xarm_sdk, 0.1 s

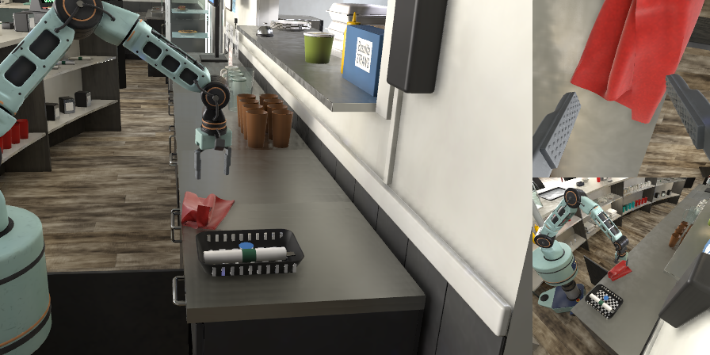R 591 -214 117, 7 9 -99, -89 45 -2, 73. Camera -526 -1164 642, 77 53 -34, 58 -81 4
arm.set_servo_cartesian([591.1, -214.0, 117.5, -178.7, 6.3, -116.5])
arm.set_gripper_position(778)

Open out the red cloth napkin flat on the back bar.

arm.set_servo_cartesian([600.7, -222.4, 107.0, -179.0, 3.3, -96.1])
arm.set_gripper_position(810)
